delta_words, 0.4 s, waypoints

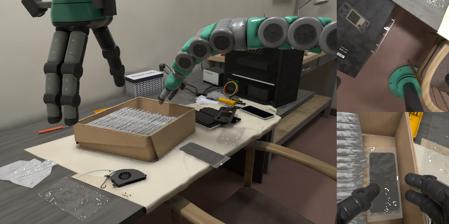R -23 373 1046, -37 80 48, 57 -21 79, 30, tips 0 -24 146, 12 23 147, -12 23 147. L -106 119 366, 0 100 0, 29 0 96, 126, tips 0 75 145, 12 -74 147, -12 -74 147. Camera 520, -1 38 92, 100 3 0

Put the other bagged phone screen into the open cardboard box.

R right 44 up 22 near 78 tipaway 7 ccw 2 tipright 9 open 12t500494500i500506500m500506500 L right 0
